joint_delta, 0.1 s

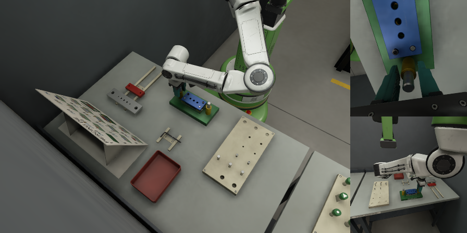R joints -53 67 112 125 -59 -86 13, 601 -80 69, 0 0 -100, 100 0 0, 35. Torso joints 531. Base. Camera 1148 389 993, -39 -37 -85, -61 79 -6

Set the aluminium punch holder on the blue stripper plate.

R505510479515480484492500 B500500500
